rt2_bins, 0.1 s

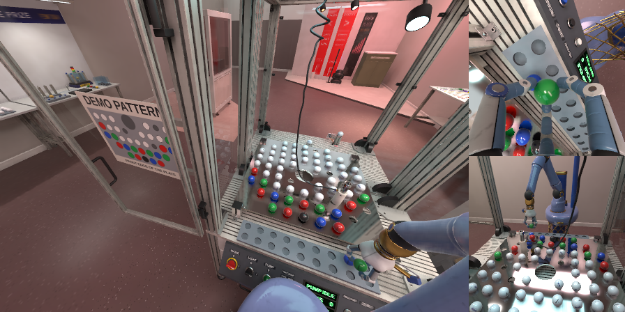R 367 -194 93, 1 0 -100, -50 86 -1, 38, tips 0 -27 145, 23 13 146, -24 13 146. Base. Head 20 39. Camera 20 181 778, 73 27 -63, 34 -94 0

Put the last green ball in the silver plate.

0 143 126 135 129 127 129 214 128 128 128 128 128 128 128 128 128 128 128 128 128 128
